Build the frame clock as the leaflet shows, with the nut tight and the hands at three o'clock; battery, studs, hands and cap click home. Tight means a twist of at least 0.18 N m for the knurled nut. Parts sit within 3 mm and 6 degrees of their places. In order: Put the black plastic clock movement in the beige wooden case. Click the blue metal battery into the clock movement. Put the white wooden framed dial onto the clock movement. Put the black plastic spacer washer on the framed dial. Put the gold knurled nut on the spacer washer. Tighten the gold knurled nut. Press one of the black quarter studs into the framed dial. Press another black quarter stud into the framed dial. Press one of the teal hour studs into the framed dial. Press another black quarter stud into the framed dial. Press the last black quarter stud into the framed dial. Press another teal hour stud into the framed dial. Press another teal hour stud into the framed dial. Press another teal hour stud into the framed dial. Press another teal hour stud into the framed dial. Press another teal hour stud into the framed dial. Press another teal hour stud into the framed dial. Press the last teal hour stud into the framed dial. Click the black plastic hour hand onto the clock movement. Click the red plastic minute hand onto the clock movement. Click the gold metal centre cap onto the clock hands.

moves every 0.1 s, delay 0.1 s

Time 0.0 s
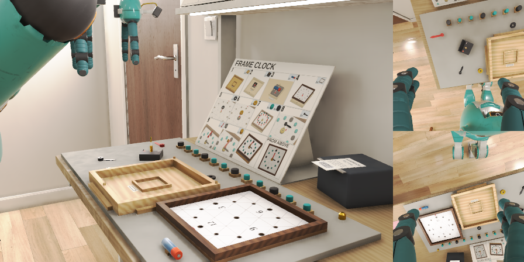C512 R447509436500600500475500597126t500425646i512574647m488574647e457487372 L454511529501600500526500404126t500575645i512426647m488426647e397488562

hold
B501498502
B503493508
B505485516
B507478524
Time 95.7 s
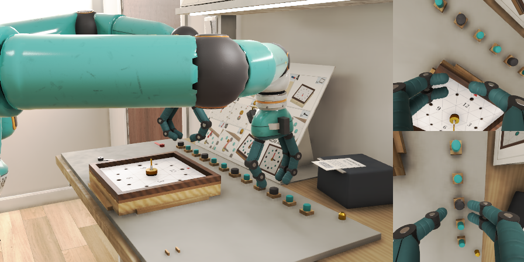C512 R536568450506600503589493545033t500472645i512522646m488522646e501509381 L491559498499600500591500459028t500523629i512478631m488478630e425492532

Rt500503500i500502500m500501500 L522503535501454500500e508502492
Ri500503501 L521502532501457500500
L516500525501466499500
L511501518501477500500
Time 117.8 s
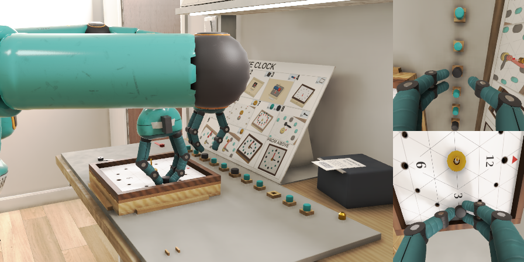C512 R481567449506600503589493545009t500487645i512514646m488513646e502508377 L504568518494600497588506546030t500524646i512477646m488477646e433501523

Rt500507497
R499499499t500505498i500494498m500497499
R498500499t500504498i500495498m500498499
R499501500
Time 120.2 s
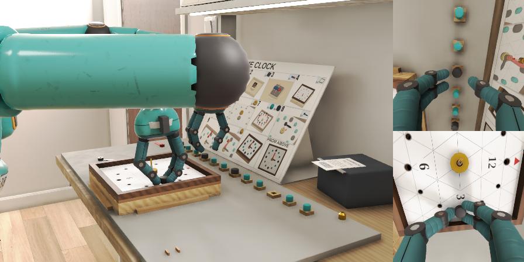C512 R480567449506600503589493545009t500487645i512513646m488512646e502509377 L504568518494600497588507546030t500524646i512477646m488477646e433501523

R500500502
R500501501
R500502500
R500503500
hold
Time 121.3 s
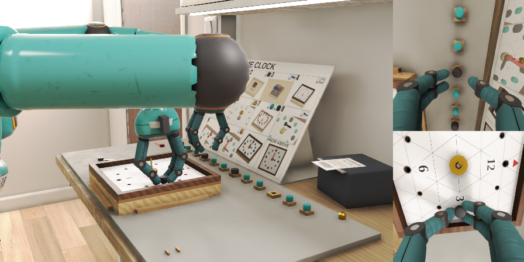C512 R480567450506600503589493545009t500487645i512513646m488513646e502509378 L504568518494600497588507546030t500524646i512477646m488477646e433501523

R501500500
R500502500
R500503500
R500503500
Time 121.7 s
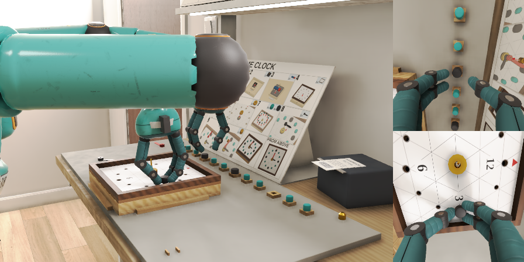C512 R480567450506600503589493545009t500487645i512513646m488513646e502509378 L504568518494600497588506546030t500524646i512477646m488477646e433501523

R500503501
R500502501
R501501501
R502501501
R501500501
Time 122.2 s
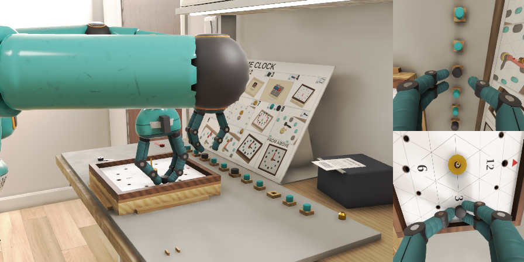C512 R480567450506600503589493545009t500487645i512513646m488513646e502509378 L504568518494600497588506546030t500524646i512477646m488477646e433501523

R501499500
R502499500
R502499499
R501499499
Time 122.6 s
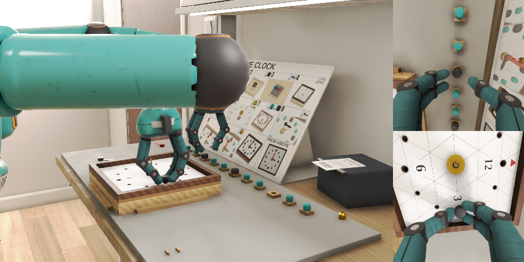C512 R481567450506600503589493545009t500487645i512513646m488513646e502509378 L504568518494600497588507546030t500524646i512477646m488477646e433501523

hold
R500501500
R500502500
R500503500
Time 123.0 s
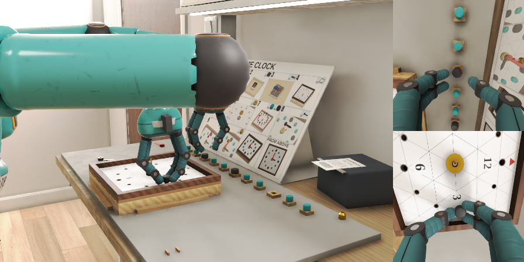C512 R481567450506600503589493545009t500487645i512513646m488513646e502509378 L504568518494600497588506546030t500524646i512477646m488477646e433501523

R500503500
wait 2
R501502499
R501501498
R500501498
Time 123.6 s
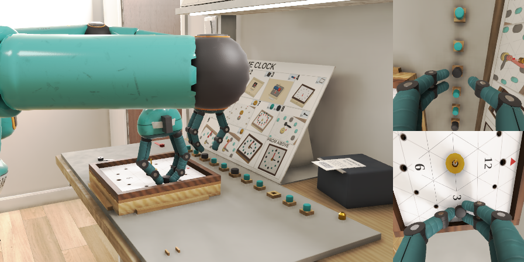C512 R481567450506600503589493545009t500487645i512513646m488513646e502509378 L504568518494600497588506546030t500524646i512477646m488477646e433501523

R500500498
R500499498
R500500498
R500502500
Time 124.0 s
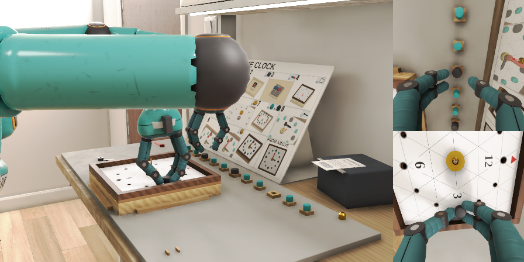C512 R481567449506600503589493545009t500487645i512513646m488513646e502509377 L504568518494600497588507546030t500524646i512477646m488477646e433501523

hold
R500503501
hold
R500501501
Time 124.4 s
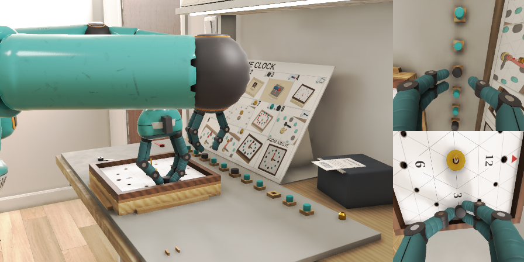C512 R481567449506600503589493545009t500487645i512513646m488513646e502509377 L504568518494600497588506546030t500524646i512477646m488477646e433501523

R499501500
hold
R499499500
R498499499
R498500499
R498499499
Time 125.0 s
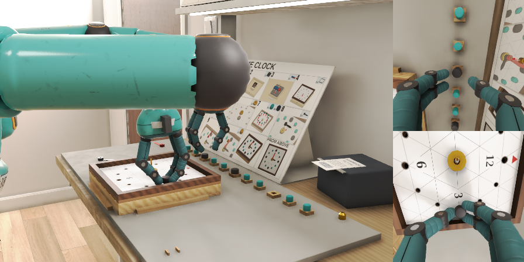C512 R481567449506600503589493545009t500487645i512513646m488513646e502509377 L504568518494600497588507546030t500524646i512477646m488477646e433501523

hold
R500500500
R500502500
R500503500
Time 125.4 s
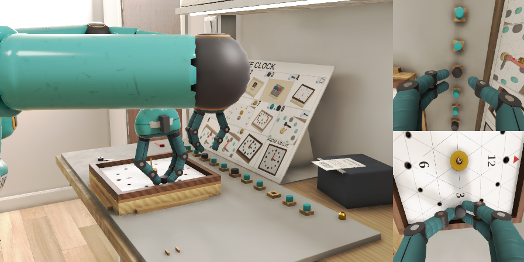C512 R480567449506600503589493545009t500487645i512513646m488513646e502509377 L504568518494600497588506546030t500524646i512477646m488477646e433501523

R500503500
hold
R501503501
R501501501
R500501501
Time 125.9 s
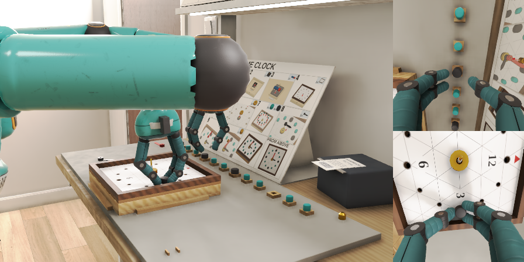C512 R480567449506600503589493545009t500487645i512513646m488513646e502509377 L504568518494600497588506546030t500524646i512477646m488477646e433501523

hold
R499499501
R498499501
hold
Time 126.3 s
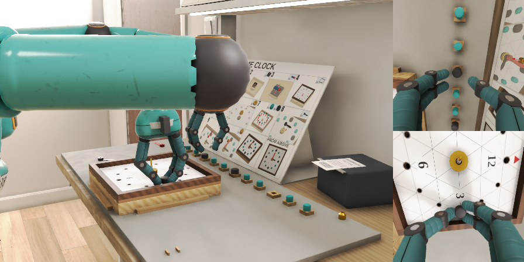C512 R480567449506600503589493545009t500487645i512513646m488513646e502509377 L504568518494600497588507546030t500524646i512477646m488477646e433501523

R499499502
R500499502
R500500501
R500502500
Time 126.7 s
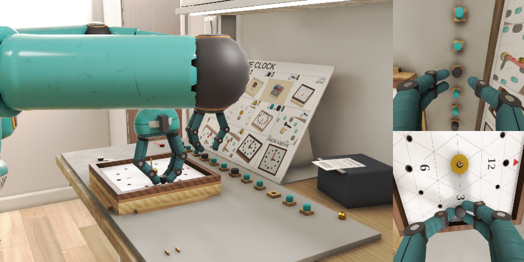C512 R480567450506600503589493545009t500487645i512513646m488513646e502509378 L504568518494600497588506546030t500524646i512477646m488477646e433501523

hold
hold
hold
R500499500
R500498500
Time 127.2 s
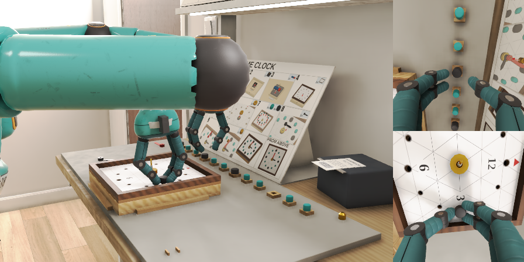C512 R480567450506600503589493545009t500487645i512513646m488513646e502509378 L504568518494600497588506546030t500524646i512477646m488477646e433501523

hold
hold
hold
R502500500500500501500
R504500500499500503500
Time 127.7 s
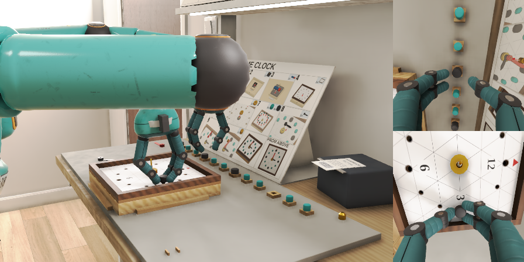C512 R480567450506600503589493545009t500487645i512513646m488513646e502509378 L504568518494600497588507546030t500524646i512477646m488477646e433501523

R504501499499500504500
R502502499
R501503500
R500503500499500500500
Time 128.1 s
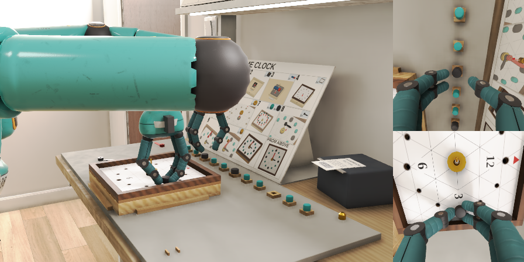C512 R481567449502600502589497545009t500487645i512513646m488513646e502509377 L504568518494600497588507546030t500524646i512477646m488477646e433501523

R500503500
R500500500500500500500
hold
hold
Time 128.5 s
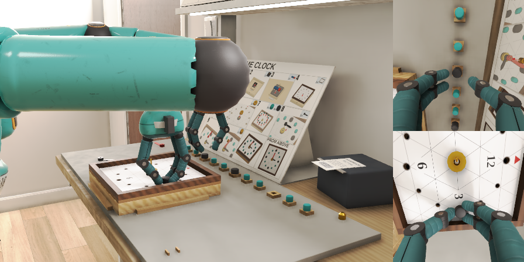C512 R481567449502600501589498545009t500487645i512513646m488513646e502510377 L504568518494600497588506546030t500524646i512477646m488477646e433501523

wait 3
Rt500503499i500496498m500498499
Rt500501500i500499500m500499500
Rt500498500i500502500m500502500
R500500500t500497500i500503500m500503500
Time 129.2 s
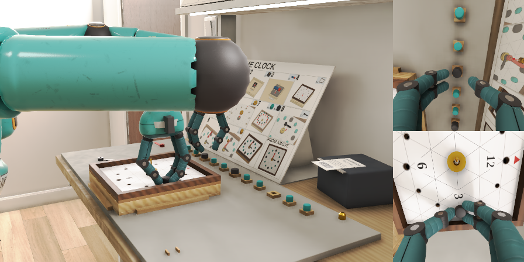C512 R481567449502600502589498545010t500487645i512514647m488513646e502510377 L504568518494600497588506546030t500524646i512477646m488477646e433501523

Rt500496500i500504500m500504500
hold
Rt500497500
Rt500497500
hold
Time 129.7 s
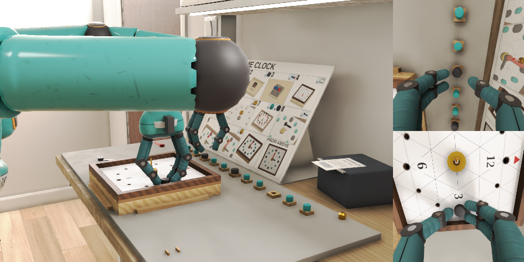C512 R481567449502600502589498545017t500483645i512518647m488517646e502510377 L504568518494600497588507546030t500524646i512477646m488477646e433501523

Rt500499500
R500499500
Rt500501500
Rm500501500
Rt500500501
R500499500t500499501
Ri500501500m500501500
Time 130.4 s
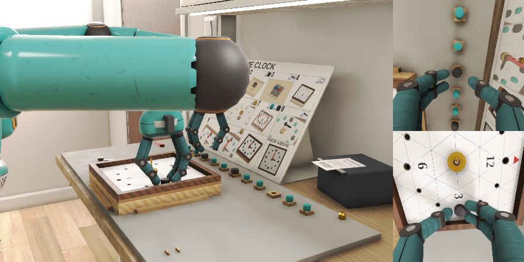C512 R481567449502600502589498545019t500482645i512518647m488518646e502509377 L504568518494600497588506546030t500524646i512477646m488477646e433501523

Rt500499500
hold
hold
R500494500501500497500 L498502501t500499500m500501500
R500489500502500495500 L496504503t500495499i500502500m500503500
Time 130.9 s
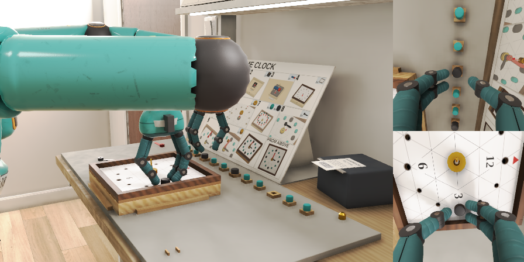C512 R481567449502600502589497545021t500480645i512519647m488519646e502509377 L504568518494600497588506546030t500524646i512477646m488477646e433501523

R501489501502500495500 L497509503t500496500
R503493502502500497500 L499513501t500498499i500501500m500501500
R508497505502500497500 L500511500t500495499i500504499m500504499
R513500507502500496500 L500506500t500496500i500504500m500505500
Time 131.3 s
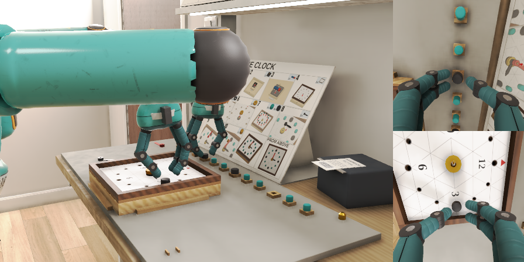C512 R482563450509599505589490545021t500480645i512519647m488519646e502507377 L503572518494600497588507546025t500521645i512478646m488479646e432502524

R510502506501500497500 L500503500
R505503503 L500502500t500497501i500503501m500504501
R502505501 Lt500496500i500504500m500504500
R500506500 Lt500496500i500504500m500505500
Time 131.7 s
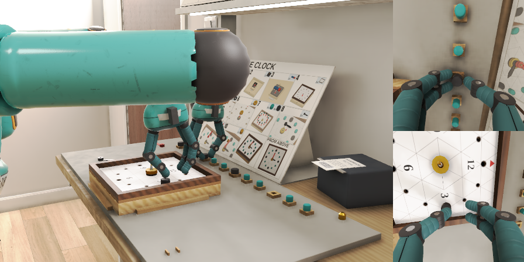C512 R486563452512599506588486545021t500480645i512519647m488519646e502507378 L503573518494600497588507546016t500516645i512482646m488484647e432503524

R499506500 Lt500495500i500505500m500505500
R500506500 L500501500t500501500i500504500m500502500
Rt500498501 Lt500501500i500505500m500500499
Lt500496498i500501499m500503498
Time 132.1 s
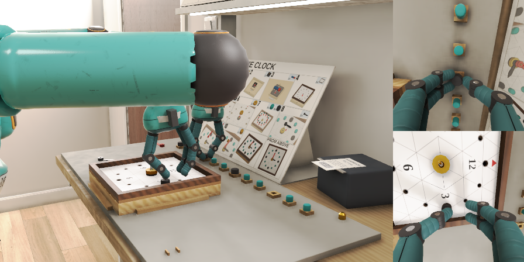C512 R486564452512599506588487545020t500482644i512519647m488519646e502508378 L503573518494600497588506546012t500515646i512486647m488487647e432503524

R501499501t500497502 L501501501t500491497i500502499m500505499
R502493501500499499500t500494502i500502500m500503500 L501500501t500488496i500504498m500507498
R506488501500495499500t500494502 L501495501t500491497
R512486502500489500500t500497500i500502500 L499489500t500492497i500506498m500509497
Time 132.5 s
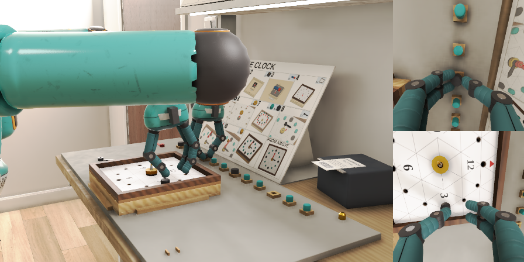C512 R486562452512599506588486546024t500478646i512520647m488520646e502507378 L503573518494600497588507546009t500513645i512486646m488486647e433503524

R523491504500478501500t500500499 L496477496
R534497506499467501500 L491469491m500508497
R542500508499461501500 L481467482
R545500508499457501500e500499502 L470470474499500501500
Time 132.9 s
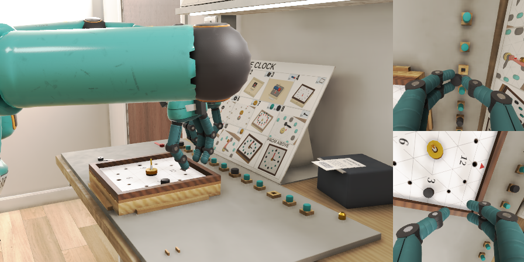C512 R498559454508599509565488575027t500477645i512521647m488521646e502506375 L500563516495600497588506547009t500513645i512486646m488487647e430498526

R546500509498456500500 L463480467
R546501509498456499500 L460491463
R544509509498456499500 L457499461500500501500
R544518509499456499500 L456502460
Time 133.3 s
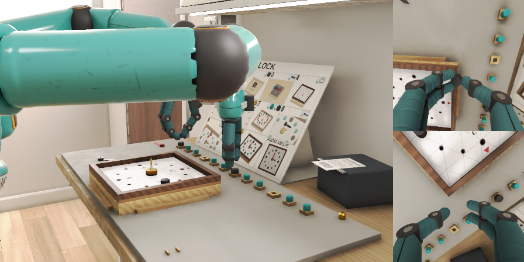C512 R517560458500600509507491599027t500477645i512521647m488521646e502506379 L484556501494600497588506546009t500513645i512486646m488487647e421489535

R538522508499462499500 L458510462e491493506
R529518506499471499500 L463521466
R518511504499481498500 L473523475
R508505502 L485515486
